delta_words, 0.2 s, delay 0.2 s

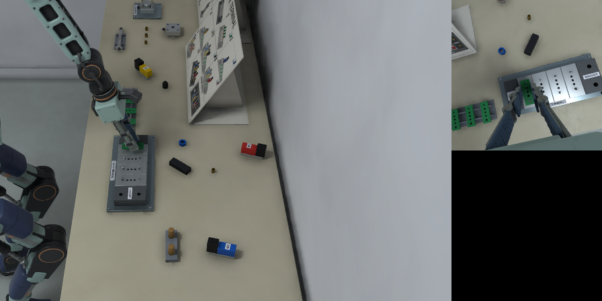R -196 1088 1087, 31 95 3, 8 0 -100, 23. Camera 1157, 5 71 70, 100 -7 0

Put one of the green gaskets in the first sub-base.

R left 1 down 12 away 1 tipaway 0 close 8
